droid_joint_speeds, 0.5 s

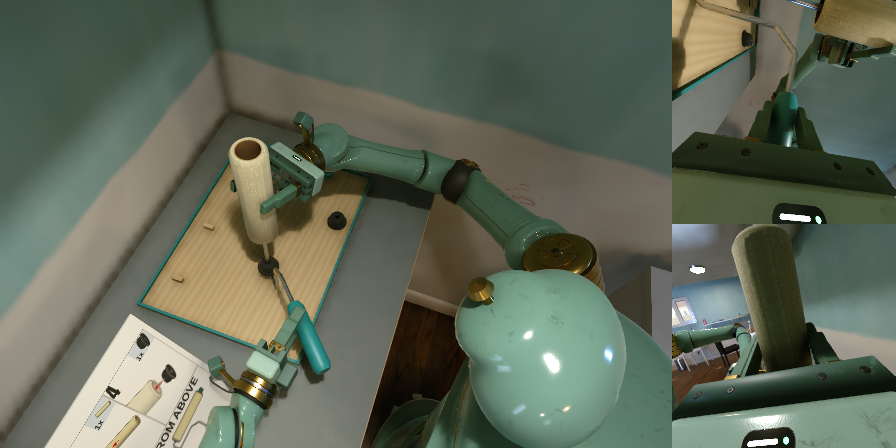R joints 67 42 -44 92 -39 53 -91, 588 -101 303, 14 96 26, 99 -14 -1, 57. L joints 99 46 -114 118 -124 -28 -60, 443 -11 150, 7 -100 0, 0 0 100, 31. Torso joints 219. Base. Camera 271 217 911, 24 -48 -84, -86 -51 5

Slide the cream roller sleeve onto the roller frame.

[-0.29, -0.09, 0.03, -0.15, -0.05, 0.19, -0.39, 0.57, 0.00, 0.00, 0.00, 0.00, 0.00, 0.00, 0.00, 0.81, 0.000, 0.000, 0.000, 0.000]
